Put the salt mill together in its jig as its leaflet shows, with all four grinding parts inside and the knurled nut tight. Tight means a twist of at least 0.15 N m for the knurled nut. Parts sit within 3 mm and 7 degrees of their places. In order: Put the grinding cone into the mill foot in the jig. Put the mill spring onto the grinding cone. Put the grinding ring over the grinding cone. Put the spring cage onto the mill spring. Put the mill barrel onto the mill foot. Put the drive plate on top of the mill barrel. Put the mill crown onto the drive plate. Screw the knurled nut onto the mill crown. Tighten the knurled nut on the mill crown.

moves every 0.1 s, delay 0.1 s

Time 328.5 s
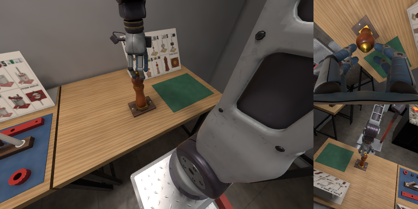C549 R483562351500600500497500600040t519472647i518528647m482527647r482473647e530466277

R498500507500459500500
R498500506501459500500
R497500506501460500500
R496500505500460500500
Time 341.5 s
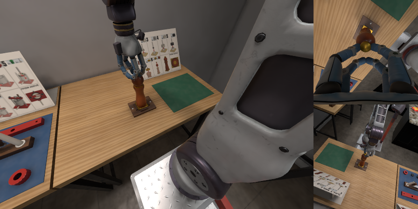C549 R476563346500600501586500450021t519482647i518519647m482506643r482494643e529466276

Ri497480492
Rt500511496i498484495m500494498r500506498
Rt500504499i499495499m500498499r500502499
Rt500499500i500501500m500500499r500499500
Rm500501500
Rt500499500r500499500
Rt500499500i500500499m500501500r500499500
Rt500497500i500502500m500503500r500497500
Rt500493500i500506500m500511502r500490502
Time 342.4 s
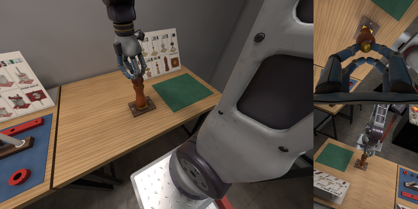C549 R476563346500600500587500450024t519480647i518520647m482508643r482492643e529466276

Rt500492500i500509500m500516503r500484503
Rt500495500i500506500m500515503r500485503
Rm500510502
Rr500495501
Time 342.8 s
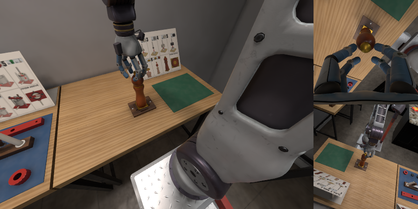C549 R476563347500600500587500450040t519472647i518528647m482523646r482476646e529466276

Rm500503500r500497500
R501500500500495500500m500502500
R502500500500489500500
R503500499500482500500
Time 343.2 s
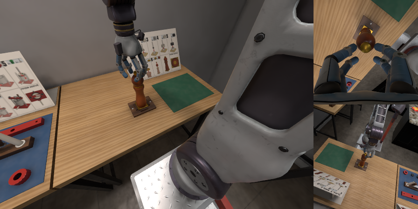C549 R476563347500600500590500456040t519472647i518528647m482527646r482473646e530466276

R504500498500476500500
R505500499500468500500
R506500500500462500500
R507500500500460500500
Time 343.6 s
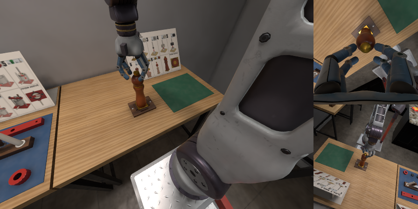C549 R478563346500600500600500496040t519472647i518528647m482528646r482473646e530466275

R507500500500460500500
R506500502500459500500
R505500503500459500500
R505500504500459500500
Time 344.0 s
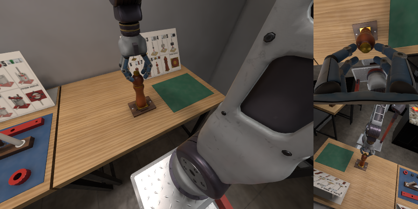C549 R480563347500600500586500551040t519472647i518528647m482528646r482473646e531466275

R505500504500459500500
R505500505500459500500
R504499505500459499500
R503499506500460499500
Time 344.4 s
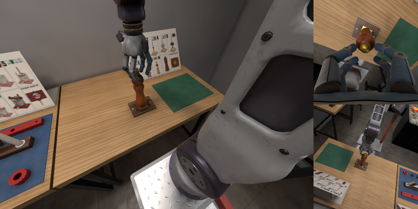C549 R482563349500600500545500589040t519472647i518528647m482528646r482473646e531466275

R501500506500460500500
R501500507500459500500
R500500506500459500500
R499500506500459500500
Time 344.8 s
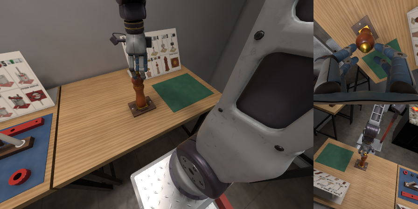C549 R483563351500600500490500599040t519472647i518528647m482528646r482473646e530466277

R498500506500459500500
R497500506500459500500
R496500505500460500500
R495500505500460500500
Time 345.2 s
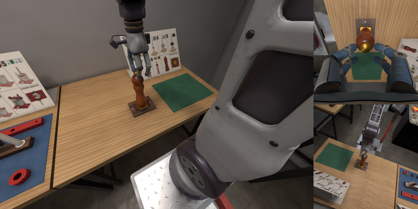C549 R482563353500600500438500578040t519472647i518528647m482528646r482473646e529466279

R495500505500459500500
R495500504500459500500
R494500502500459500500
R493500501500459500500
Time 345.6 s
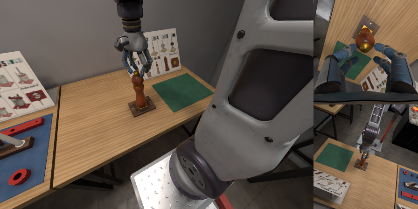C549 R480563355500600500408500539040t519472647i518528647m482528646r482473646e528466281

R493500501500459500500
R494499501500460500500
R494499500500460500500
R494500498500459500500
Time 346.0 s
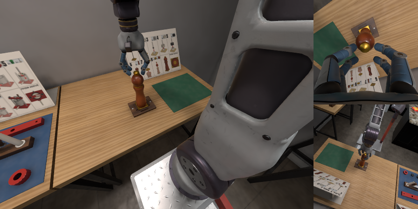C549 R477562355500600500403500477040t519472647i518528647m482528646r482473646e526467282

R494501497500459500500
R494500496500459500500
R495500496500460500500
R496500495500460500500
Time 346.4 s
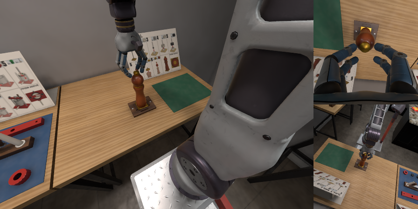C549 R474562354500600500431500428040t519472647i518528647m482528646r482473646e526467282

R497500494500459500500
R497500494500459500500
R498500494500460500500
R499500495500465500500
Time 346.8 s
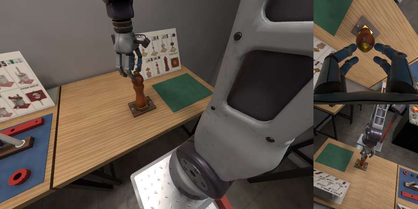C549 R473563352500600500474500403040t519472647i518528647m482528646r482473646e526466281

R500499495500471500500
R500500497500478500500
R501500498500484500500
R501500499500491500500
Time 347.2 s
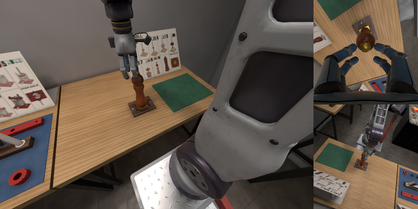C549 R473563350500600500512500401040t519472647i518528647m482528646r482473646e527466280

hold
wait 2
Rt500504500i500496500m500497500r500503500
Rt500508500i500493500m500494500r500507500
Rt500510500i500490500m500491500r500510500
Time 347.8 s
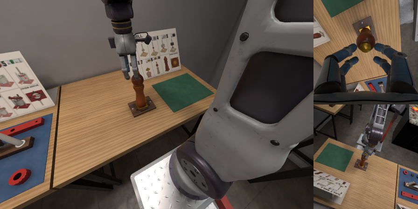C549 R474562350500600500517500401036t519474647i518526647m482526646r482474646e527466279

Rt500506500i500490500m500490500r500510500
Rt500506500i500495500m500496500r500505500
Rt500501499i500500499m500495500r500504500
Rt500506498i500492497m500495498r500505498
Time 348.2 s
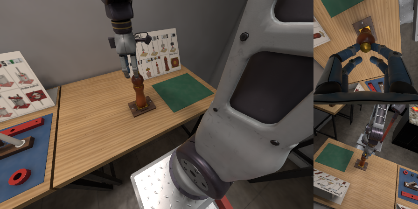C549 R474562350500600500517500401022t519481647i518519647m482517646r482483646e527466279

Rt500511496i500484494m500488495r500512495
Rt500515494i500478491m500484492r500517492
Rm500487495r500513494
Rt500516494i500479492
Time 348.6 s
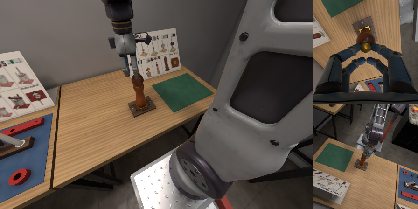C549 R474562350500600500517500401019t519483647i518518646m482507642r482495642e527466279

Rr500508497
R500500500500502500500
R499501500500505500500
R499501501500509500500
R500502502500513500500
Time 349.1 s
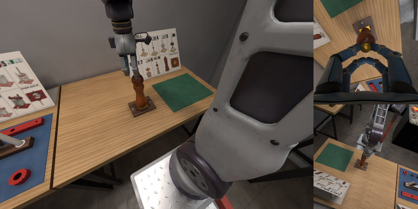C549 R473563350500600500512500401019t519483647i518518646m482506643r482494643e527466280

R500502503500516500500
R500501503500519501500
R500501503500520501500
R500501503500521500500
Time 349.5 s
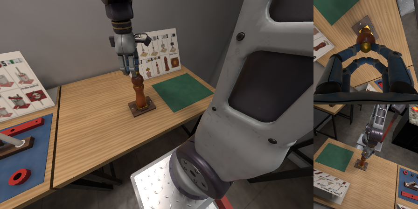C549 R473563351500600500489500401019t519483647i518518646m482506643r482494643e527466280

R500501503500521500500
R501501503500521500500
R501501503500521500500
R501501503500521500500
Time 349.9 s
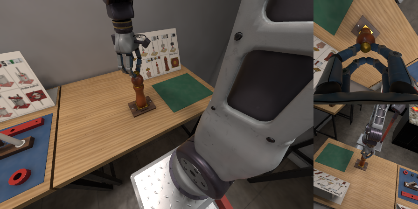C549 R474563352500600500465500406019t519483647i518518646m482506643r482495643e526466281

R501501503500520501500
R502501503500520501500
R502501502500520500500
R502501502500521500500
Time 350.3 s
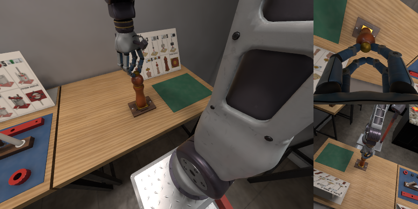C549 R474563353500600500440500420019t519483647i518518646m482506643r482495643e526467281

R502501502500521500500
R502501502500521500500
R502501502500520500500
R502501502500520500500
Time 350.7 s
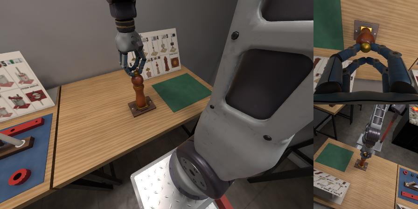C549 R475563354500600500418500443019t519483647i518518646m482506643r482495643e526467282

R503501502500521500500
R503501502500521500500
R503501501500520501500
R502501501500520501500
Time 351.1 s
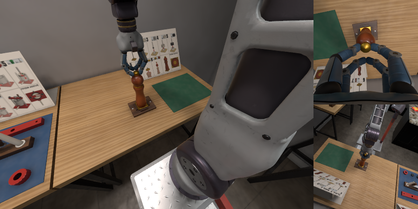C549 R477563355500600500406500465019t519483647i518518646m482506643r482495643e526467282

R503501501500521500500
R503501501500521500500
R503501500500520500500
R503501500500520500500
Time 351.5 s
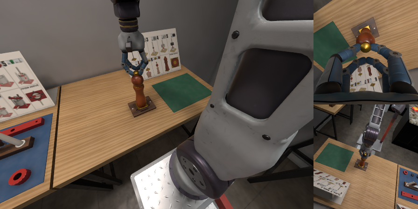C549 R478563355500600500400500493019t519483647i518518646m482506643r482495643e527467282

R503501500500520500500
R503501500500521500500
R502501499501521500500
R502501499501520500500
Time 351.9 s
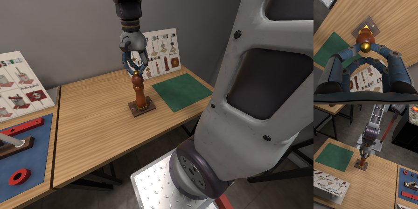C549 R479563355500600499403500525019t519483647i518517646m482506643r482495643e527466281

R502501499500520500500
R503501499500520500500
R503501499500521500500
R503501498500521500500
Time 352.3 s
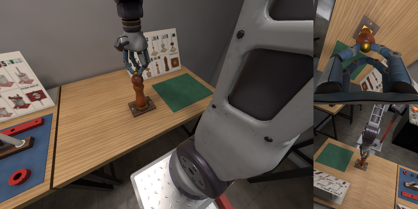C549 R480563355500600500414500550019t519483647i518517646m482506643r482495643e528466280

R502501498500521500500
R502500498501520500500
R502501498501520500500
R502501498500520500500
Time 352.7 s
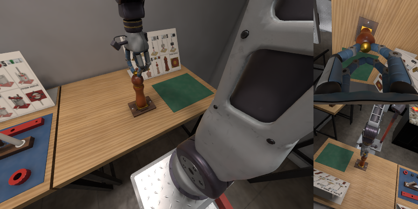C549 R481563354500600500432500573019t519483647i518518646m482506643r482495643e529466279

R501501498500520500500
R501501498500520500500
R501501497500521500500
R501501497500521500500
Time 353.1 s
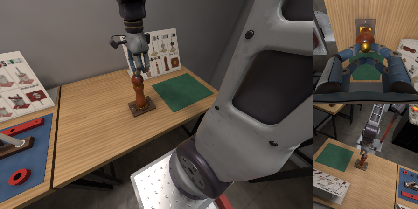C549 R482563353500600500455500589019t519483647i518518646m482506643r482495643e529466278

R501501497500520500500
R501501497500520500500
R501501497500520500500
R500501497500519500500
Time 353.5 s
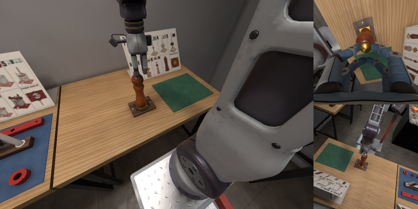C549 R483563352499600500482500598019t519483647i518518646m482506643r482495643e530466277

R500500498500513499500
hold
hold
hold
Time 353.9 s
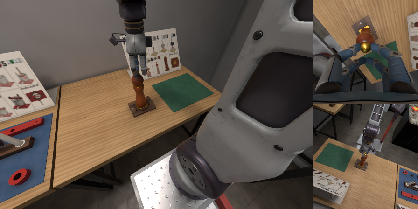C549 R483563351500600500497500600019t519483647i518518646m482506643r482495643e530466277

R500501500500504500500
R500501498500512500500
R500501497500518500500
R499501497500520500500
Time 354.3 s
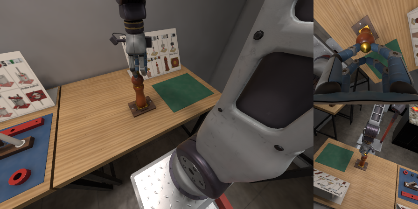C549 R483563350500600500510500599019t519483647i518518646m482506643r482495643e530466276

R499501498500520500500
R499501497500521500500
R499501497500521500500
R499501497500521500500
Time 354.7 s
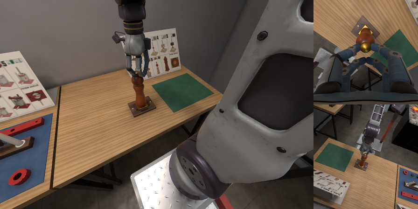C549 R482563349500600500534500594019t519483647i518518646m482506643r482495643e531466276

R499501497500520500500
R499501497500520500500
R498501498500520500500
R498501498500521500500
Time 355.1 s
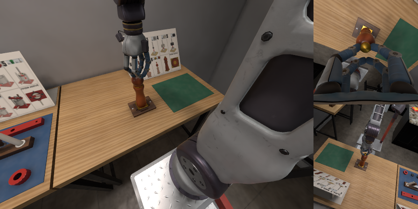C549 R482563348500600500559500581019t519483647i518518646m482506643r482495643e531466275

R498501498500521500500
R498501498500521500500
R497501498500520500500
R497501498500520500500
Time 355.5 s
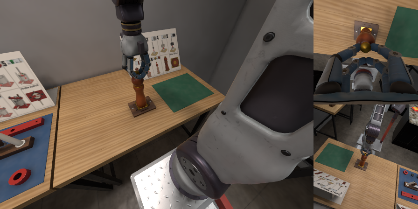C549 R481563347499600500580500561019t519483647i518517646m482506643r482495643e531466275

R497501499500521500500
R497501499500521500500
R497501499500520500500
R497501499499520500500
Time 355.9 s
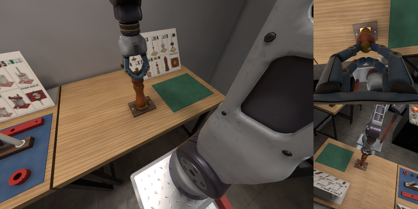C549 R480563346499600501593500536018t519483647i518518646m482506643r482495643e531466274

R497501500499521500500
R497501500500521500500
R497501500500520499500
R497501500500520500500
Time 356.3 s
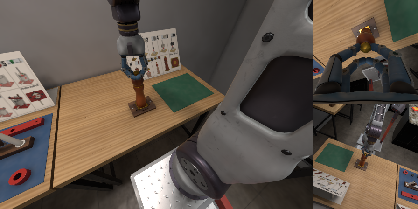C549 R479563346500600500600500508018t519483647i518518646m482506643r482495643e531466275

R497501500500521500500
R497501500500521500500
R497501501499520500500
R497501501499520500500
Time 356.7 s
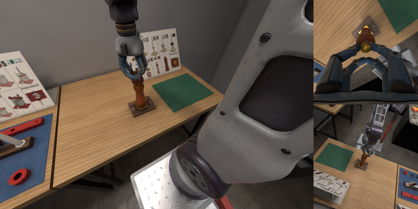C549 R477563346500600500598500480018t519483647i518518646m482506643r482495643e530466275

R497501501500519500500
R497501501500517500500
R498501501500513500500
R499501501500510500500
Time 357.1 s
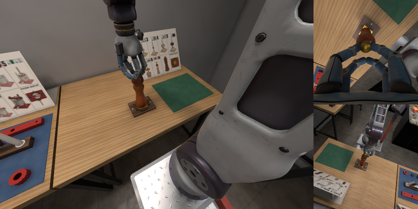C549 R476563347500600500590500456018t519483647i518518646m482506643r482495643e530466276

R499501500500506500500
R500501500
hold
hold
Rt500511496i500485495m500494498r500506498
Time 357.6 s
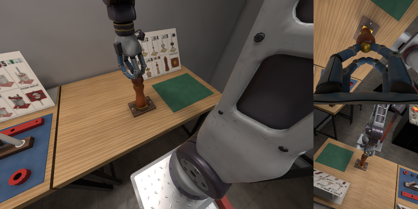C549 R476563347500600500586500450020t519482647i518518647m482507643r482494643e529466276

Rt500504498i500495498m500498499r500502499
Rt500499500i500501500m500501500r500500499
Rr500499500
Rm500501500
Rt500499500i500501500r500499500
Rt500497500i500503500m500503500r500497500
Rt500493500i500507500m500510502r500489502
Rt500491500i500509500m500516503r500484503
Rt500495500i500506500m500515503r500485503
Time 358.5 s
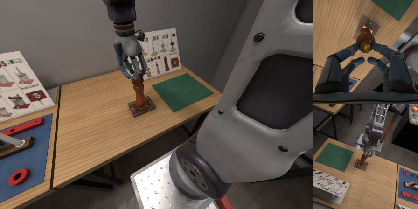C549 R476563347500600500586500450035t519474647i518526647m482517645r482484645e529466277

Ri500502500r500490502
Rm500505501r500494501
R500500500500499500500m500503500
R500500500500495500500
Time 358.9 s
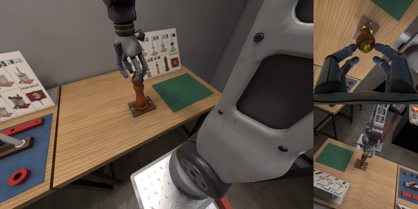C549 R476563347500600500586500450040t519472647i518528647m482526647r482474647e529466277

R501500499500489500500
R503500499500482500500
R504500499500476500500
R505500499500468500500
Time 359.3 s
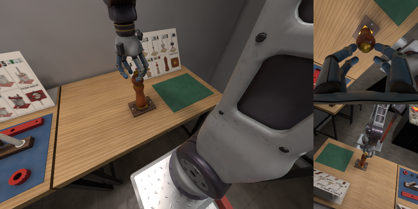C549 R477563346500600500596500471039t519472647i518528647m482528646r482473647e530466276

R506499499500463500500
R507499500500460500500
R507500501500459500500
R506500502500459500500
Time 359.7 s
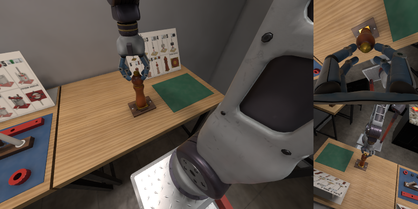C549 R479563346500600500598500517039t519472647i518528647m482528646r482473647e531466275

R506500502500459500500
R505500503500459500500
R505500504500459500500
R504500506500460500500
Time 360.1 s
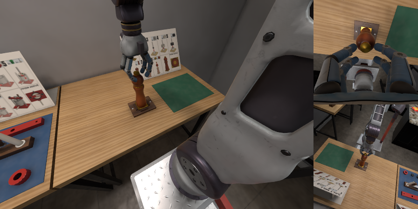C549 R481563347500600500573500568039t519472647i518528647m482528646r482473647e531466275

R504500506500460500500
R503500506500459500500
R502500506500459500500
R500500506500459500500
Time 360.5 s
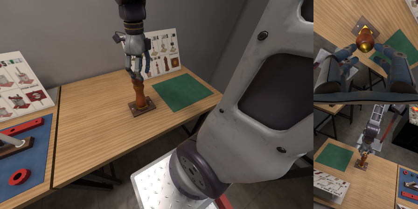C549 R483563350500600500525500597039t519472647i518528647m482528646r482473647e531466276

R500500506500459500500
R499500506501459500500
R498500506501460500500
R497500506500460500500
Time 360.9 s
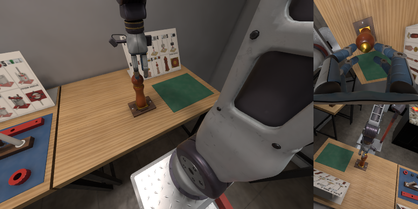C549 R482563352500600500463500593039t519472647i518528647m482528646r482473647e530466278

R497500506500459500500
R496500505500459500500
R495500504500459500500
R494500504500459500500
